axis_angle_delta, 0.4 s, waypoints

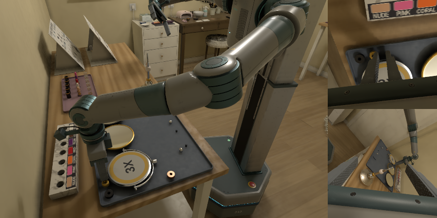R 435 -333 307, -10 94 -34, 61 32 72, 128. L 713 464 34, 0 0 -100, 26 -97 0, 18. Base. Camera 561 920 614, -9 -81 -58, -99 11 0

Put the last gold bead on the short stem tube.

right position: 0.0 0.0 0.0
left position: -0.1 2.2 0.4; gripper: 3.2
